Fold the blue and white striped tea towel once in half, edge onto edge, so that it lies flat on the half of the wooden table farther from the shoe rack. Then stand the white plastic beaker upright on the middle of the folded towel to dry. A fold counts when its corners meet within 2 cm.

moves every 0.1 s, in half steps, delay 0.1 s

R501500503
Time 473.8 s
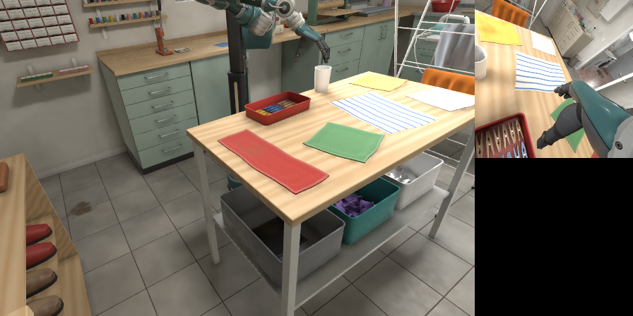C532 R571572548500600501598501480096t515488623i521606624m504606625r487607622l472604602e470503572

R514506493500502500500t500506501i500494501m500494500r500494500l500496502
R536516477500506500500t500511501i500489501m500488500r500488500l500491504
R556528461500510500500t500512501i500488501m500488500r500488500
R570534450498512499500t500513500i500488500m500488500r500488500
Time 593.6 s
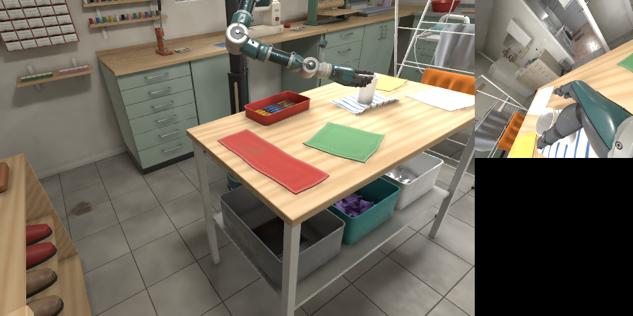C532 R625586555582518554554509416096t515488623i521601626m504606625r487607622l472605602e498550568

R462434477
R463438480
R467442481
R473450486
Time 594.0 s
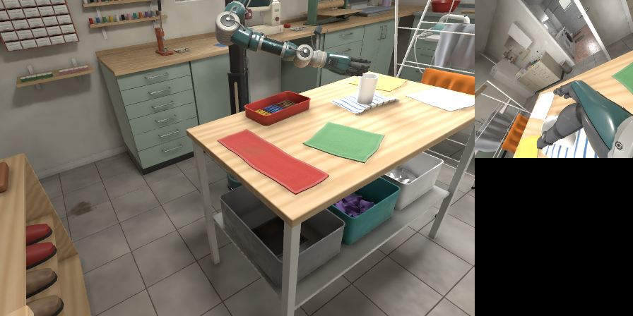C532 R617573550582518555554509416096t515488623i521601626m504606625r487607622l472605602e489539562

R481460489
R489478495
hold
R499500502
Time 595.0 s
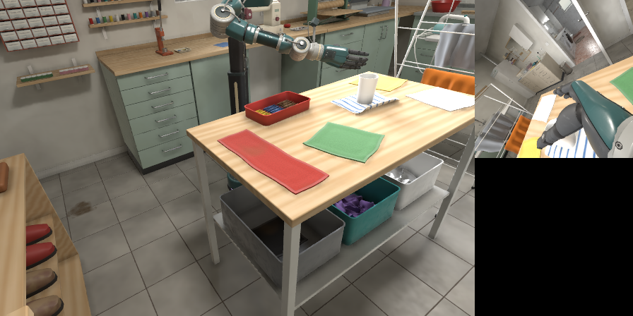C532 R613566547582518555554509416096t515488623i521601626m504606625r487607622l472605602e485532560

hold
hold
hold
hold
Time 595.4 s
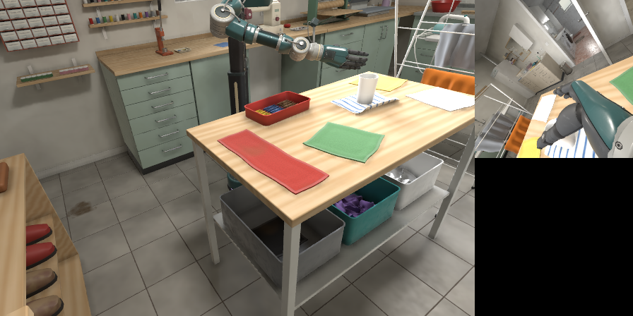C532 R613566547582518555554509416096t515488623i521601626m504606625r487607622l472605602e485532560

hold
hold
hold
hold
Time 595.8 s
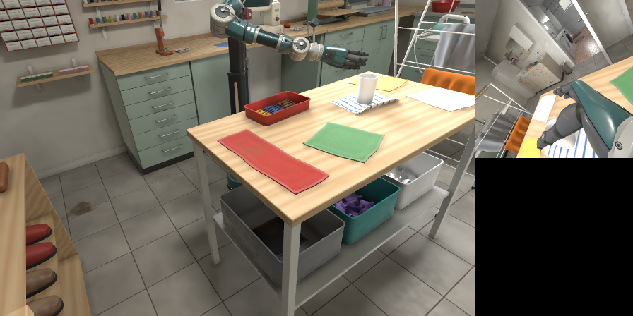C532 R613566547582518555554509416096t515488623i521601626m504606625r487607622l472605602e485532560

done
